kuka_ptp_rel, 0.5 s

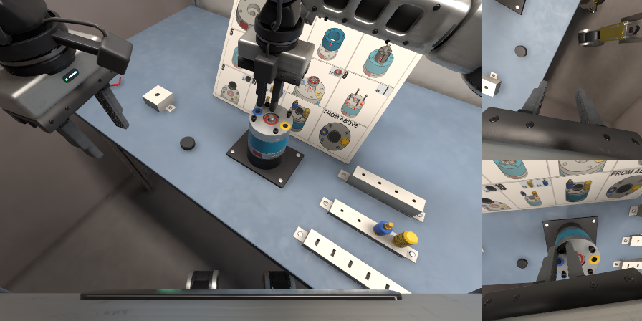R joints 82 22 -77 95 -97 100 99, 441 -54 143, 1 0 -100, -46 -89 -1, 17. L joints 106 60 -92 132 -76 93 -38, 313 199 195, 0 0 -100, -93 36 0, 50. Torso joints 382. Base. Head 0 57. Camera 110 0 441, 54 0 -84, 0 -100 0

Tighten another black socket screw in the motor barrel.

R: PTP_REL {A1 0.78, A2 0.09, A3 -0.94, A4 -0.39, A5 0.92, A6 -0.73, A7 -33.41}
